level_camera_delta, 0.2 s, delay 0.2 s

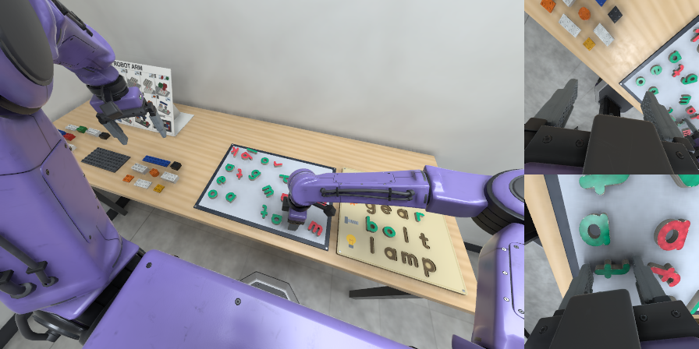R 108 583 235, 0 100 0, 18 0 98, 59. L -337 335 382, 0 100 0, 96 0 28, 94. Base. Camera 604, 0 81 59, 100 0 0

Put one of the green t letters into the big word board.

R501503500500500500488 L500500500
